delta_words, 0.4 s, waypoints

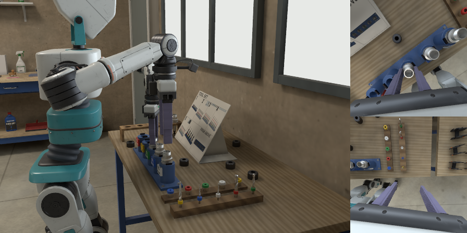R -30 290 955, 0 100 0, 15 0 -99, 80. L -98 457 1427, 0 100 0, -19 0 -98, 38. Base. Camera 580, 0 24 97, 100 1 0

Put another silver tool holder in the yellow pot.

R right 0 L up 6 away 1 tipaway 0 open 16 B500500500
